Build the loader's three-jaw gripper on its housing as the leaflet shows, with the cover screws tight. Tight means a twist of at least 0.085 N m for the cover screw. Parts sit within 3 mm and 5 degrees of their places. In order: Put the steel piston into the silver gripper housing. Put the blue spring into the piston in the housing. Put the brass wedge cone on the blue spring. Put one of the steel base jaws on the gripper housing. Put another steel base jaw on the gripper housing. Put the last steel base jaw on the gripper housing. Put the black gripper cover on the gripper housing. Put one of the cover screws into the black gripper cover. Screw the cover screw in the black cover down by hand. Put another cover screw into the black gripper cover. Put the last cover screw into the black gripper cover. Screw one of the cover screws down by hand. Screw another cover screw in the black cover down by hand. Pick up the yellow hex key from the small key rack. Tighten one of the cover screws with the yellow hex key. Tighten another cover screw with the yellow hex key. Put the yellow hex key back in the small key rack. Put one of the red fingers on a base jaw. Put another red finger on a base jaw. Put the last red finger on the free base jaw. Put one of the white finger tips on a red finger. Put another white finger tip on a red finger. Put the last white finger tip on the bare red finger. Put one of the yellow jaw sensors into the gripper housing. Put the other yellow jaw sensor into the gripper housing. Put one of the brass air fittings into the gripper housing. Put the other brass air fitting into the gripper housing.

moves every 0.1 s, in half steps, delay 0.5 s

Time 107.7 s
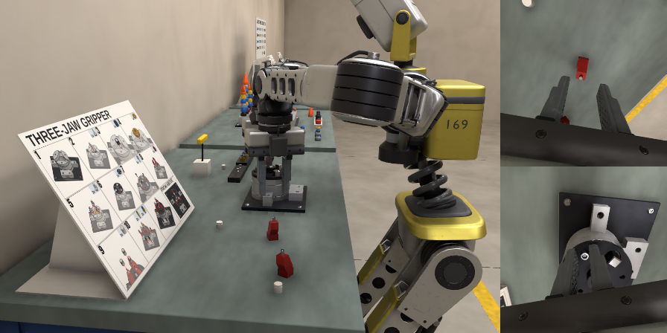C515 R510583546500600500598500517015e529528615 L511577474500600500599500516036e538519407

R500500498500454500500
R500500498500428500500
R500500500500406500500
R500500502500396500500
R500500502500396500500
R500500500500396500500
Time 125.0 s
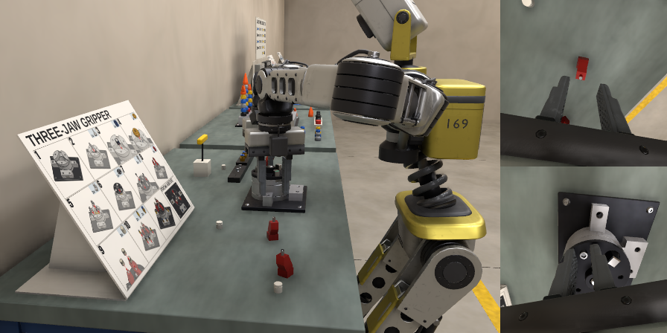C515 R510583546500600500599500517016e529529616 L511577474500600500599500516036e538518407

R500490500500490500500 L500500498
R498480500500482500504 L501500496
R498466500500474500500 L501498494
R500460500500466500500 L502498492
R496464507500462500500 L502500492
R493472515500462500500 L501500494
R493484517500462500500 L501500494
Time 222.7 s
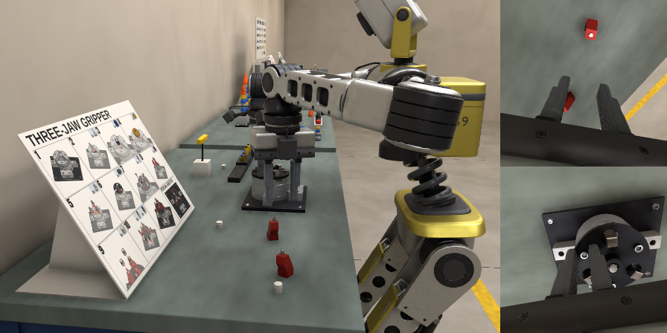C515 R508583530500600500486500599015e522537600 L514574458500600500599500516036e554526398

R500500500500392500500
R500498502500394500500
R500498502500394500500
R500500500500392500500
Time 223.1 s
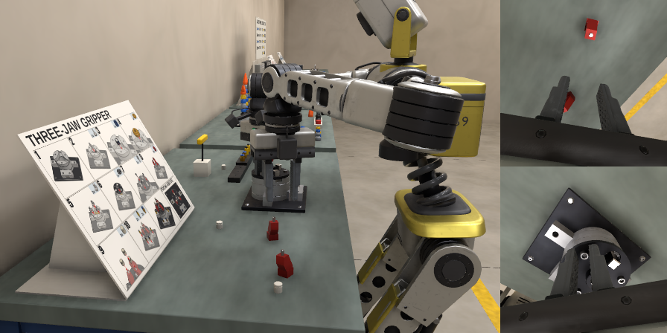C515 R508583530500600500425500567015e522536600 L514574458500600500599500516036e554526398

R500502500500392500500
R498500500500392500500
R498500500500392500500
R500500498500394498500
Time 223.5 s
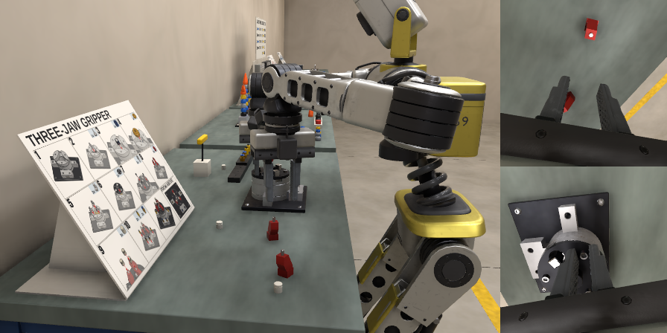C515 R507582530500600500402500483015e522535600 L514574458500600500599500516036e554526398

R502500498500394498500
R500500500500392500500
R500500500500392500500
R500500500500394500500
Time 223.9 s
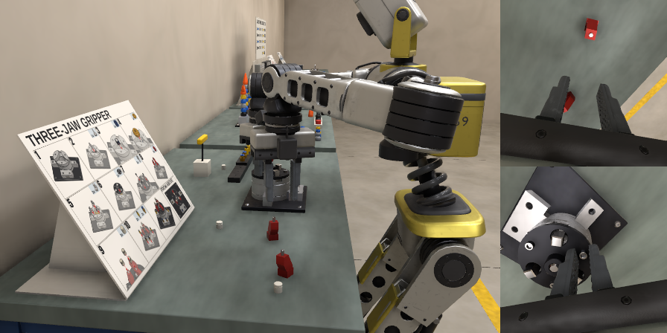C515 R507582530500600500445500417015e522535600 L514574458500600500599500516036e554526398

R500500500500394500500
R500500502500396500500
R500500502500414500500
R500500500500438500500
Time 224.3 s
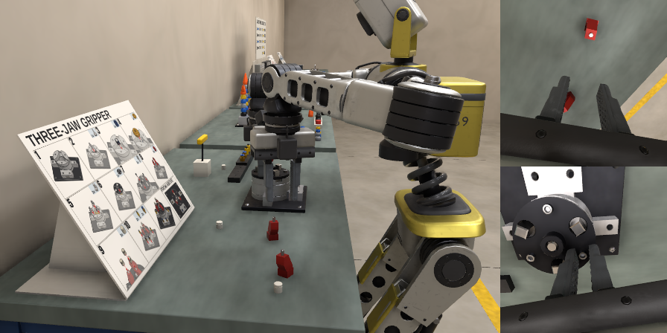C515 R507582530500600500521500402015e522534600 L514574458500600500599500516036e554526398

R500500500500468500500
R500500500500490500500
hold
hold
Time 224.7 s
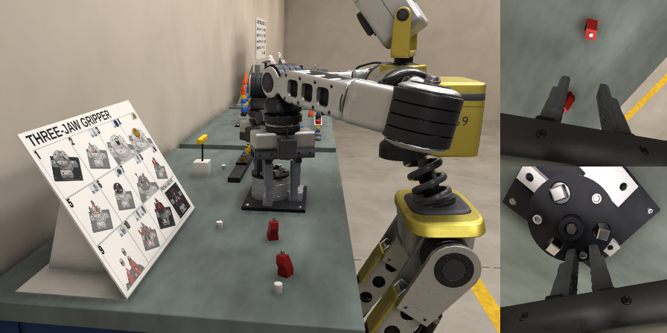C515 R507582530500600500581500442015e522534600 L514574458500600500599500516036e554526398

R500500500500500500484
hold
hold
hold
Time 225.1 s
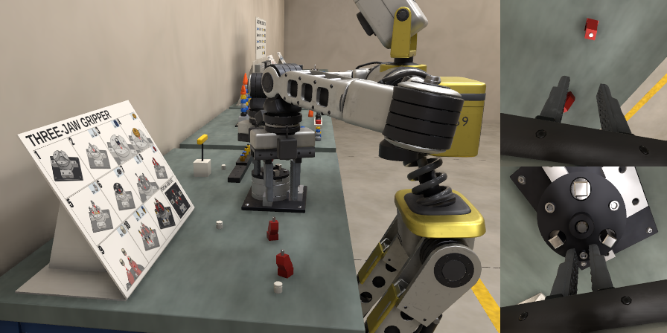C515 R507582530500600500589500454015e522534600 L514574458500600500599500516036e554526398

hold
hold
R500502500
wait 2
R500502500500522500500
R500502500500548500500
R500502500500576500500
R500502500500596500500
R500502500500606500500
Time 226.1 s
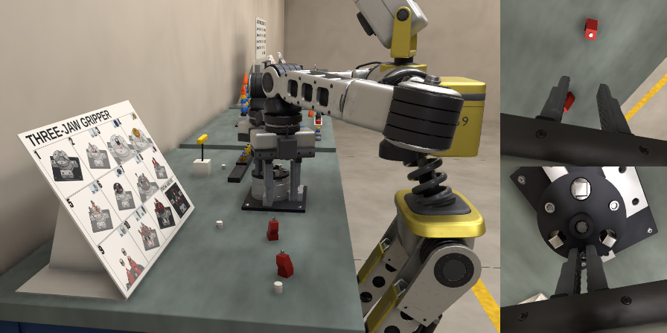C515 R507582530500600500589500454009e522534600 L514574458500600500599500516036e554526398

R500502500500608500500
R500502500500608500500
R500502500500608500500
R500502500500606500500
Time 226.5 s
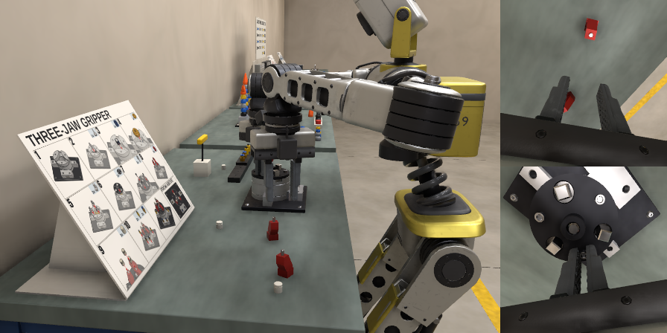C515 R507583530500600500569500428009e522534600 L514574458500600500599500516036e554526398

R500502498500606500500
R500502498500608500500
R500502498500608500500
R500502498498606500500
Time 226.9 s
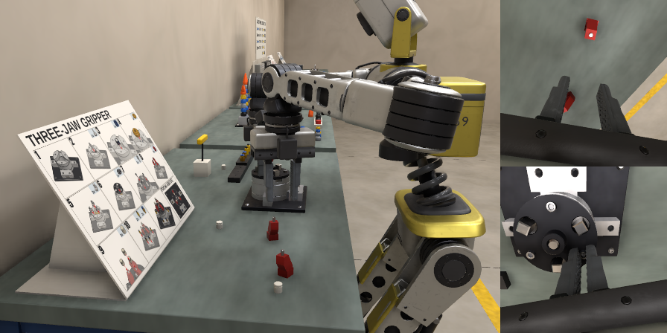C515 R507583530500600500497500400009e522534600 L514574458500600500599500516036e554526398

R500500498498606500500
R500500498500608500500
R500500498500608500500
R500500498500606500500
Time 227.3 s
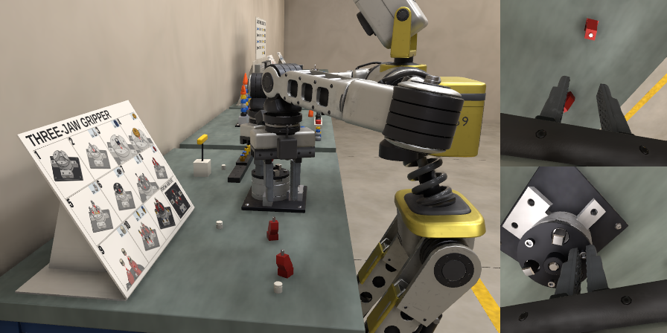C515 R507583530500600500426500433009e522535600 L514574458500600500599500516036e554526398

R500500498500606500500e500512498
R498500498500608502500
R498500498500608502500
R498500498500608500500
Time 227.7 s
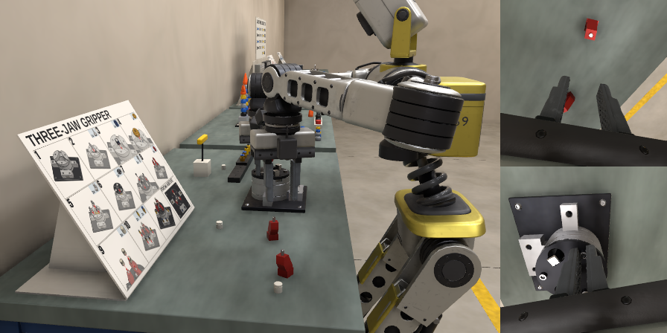C515 R507583530500600500400500506009e522535600 L514574458500600500599500516036e554526398

R498500498500606500500
R498500498500606502500
R498500498500608502500
R498500500500608500500
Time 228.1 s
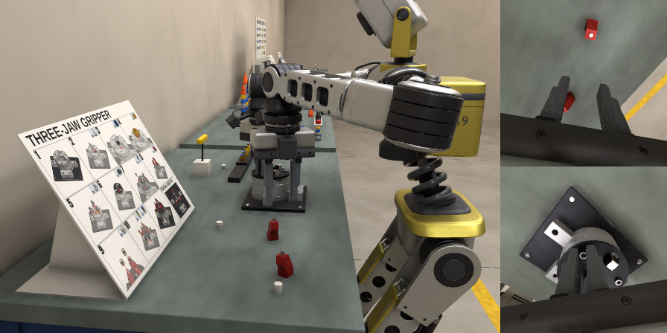C515 R508583530500600500435500576009e522537600 L514574458500600500599500516036e554525398

R498500500500608500500
R498500500500608500500
R498500500500604500500
R498500500500584500500
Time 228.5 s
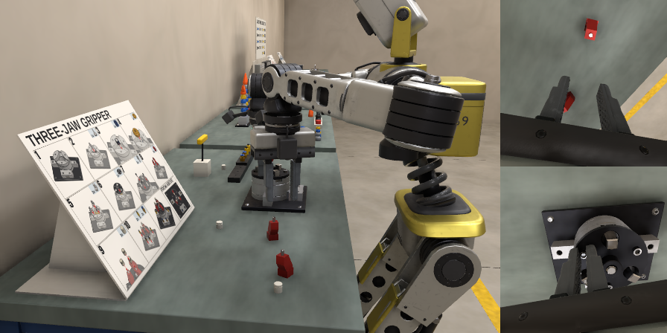C515 R508583530500600500520500598009e522538600 L514574458500600500599500516036e554525398

R498500500500560502500
R498500500500534502500
hold
hold
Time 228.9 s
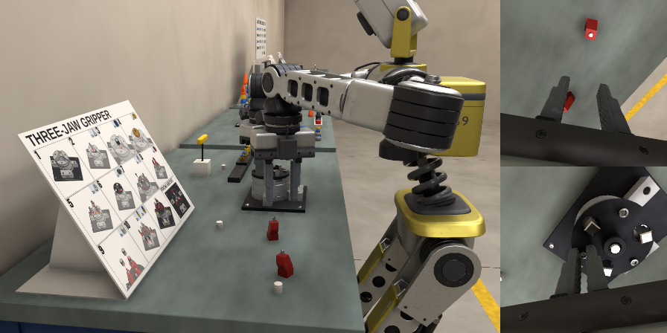C515 R508583530500600500579500562009e522539599 L514574458500600500599500516036e554525398

hold
R498500500500500500515
R498498500500500500507
R498498500500498500500
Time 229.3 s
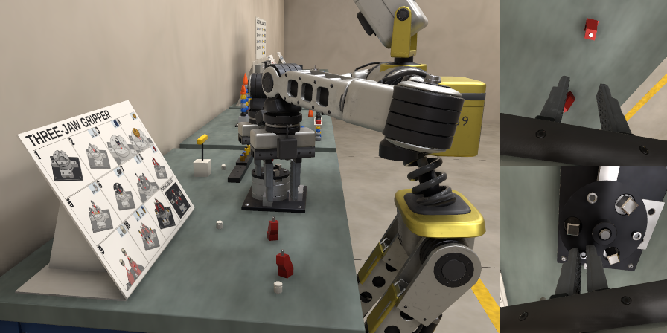C515 R507583530500600500598500519009e523540599 L514574458500600500599500516036e554525398

R500500500
hold
hold
R500494500
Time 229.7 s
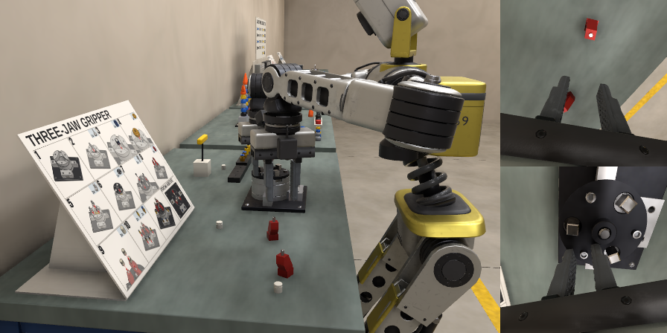C515 R507583530500600500598500518016e522540599 L514574458500600500599500516036e554525398

R502486500e498482502
R502474500e497464504
R502462500e498458502
R502466500
R500484500
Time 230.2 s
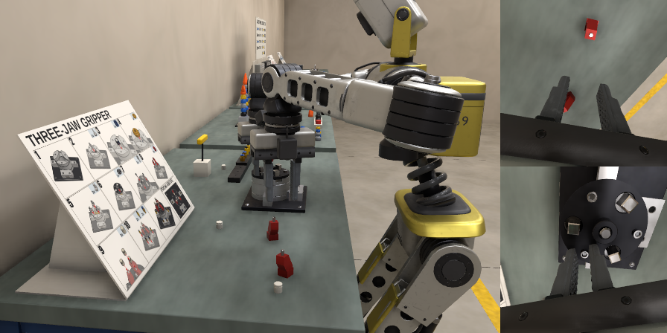C515 R507583530500600500598500519016e522540599 L514574458500600500599500516036e554525398

hold
hold
hold
R494494509500482500508e502490509
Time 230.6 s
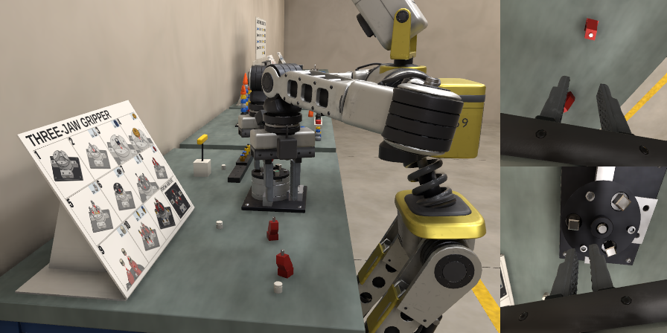C515 R507577530500600500598500519016e522534600 L514574458500600500599500516036e554526398

R488488520500460500516e507470518
R478480530500436500500e509470526
R472476539500420500508
R469474543500412500500
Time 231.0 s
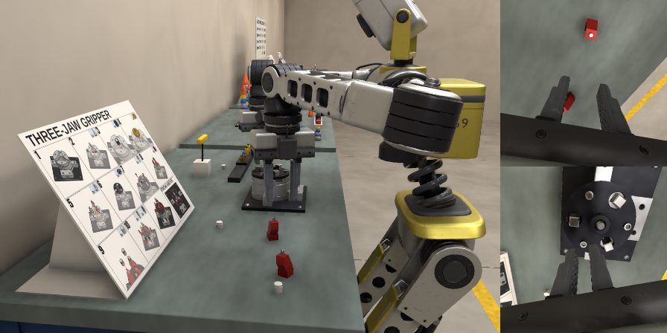C515 R508575530500600500598500519016e522532599 L514574458500600500599500516036e554526398

R471480545500410500508
R471480545500410500500
R471484545500410500508e515480527
R470492547500410500500e515480527
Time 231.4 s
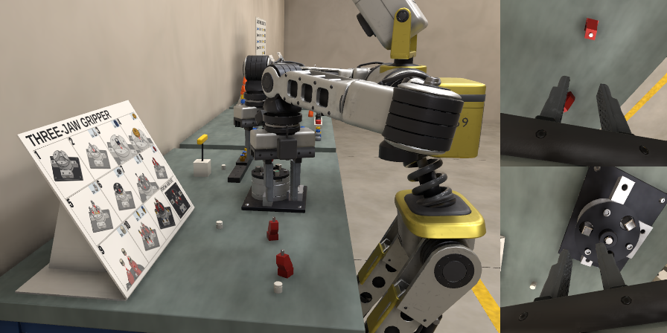C515 R504572535500600500585500552040e523528603 L514574458500600500599500516036e554526398

R470496547500410500507
R470500547500410502500
R470502549500410502508
R470502549502410500500
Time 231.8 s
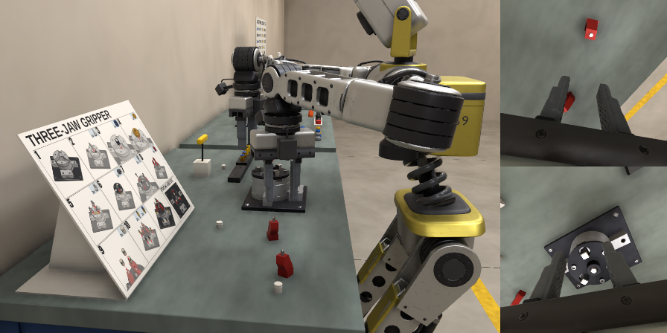C515 R497567546500600500527500596056e526525610 L514574458500600500599500516036e554526398

R468504547502410500508
R468504547500410500500
R468504547500410500508
R468502547500410500500
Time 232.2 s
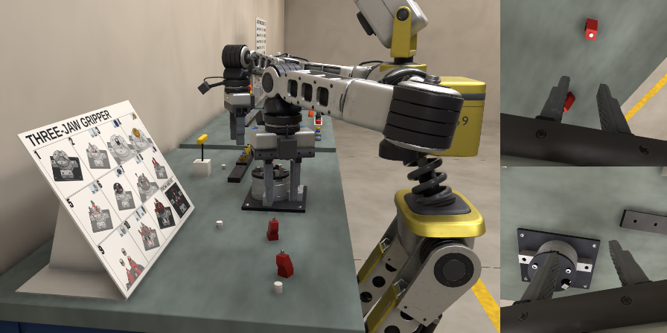C515 R491567555500600499469501595071e528525614 L514574458500600500599500516036e554525398

R468502547500408500508
R468502547500408500500
R470502549500410502508
R470502549500410502500
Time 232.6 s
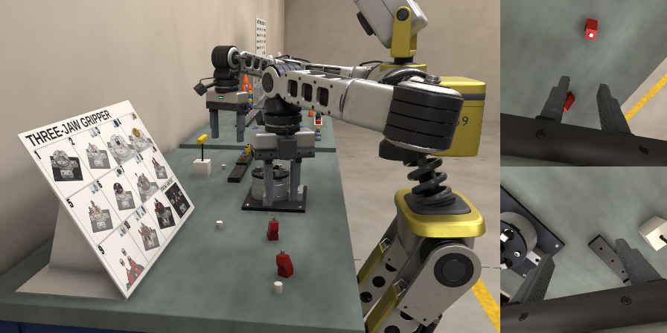C515 R483567566500600500412500548087e531526619 L514574458500600500599500516036e554525398

R468502547500410500500
R468502547500410500500
R468500547500410500500
R468500549502410500500
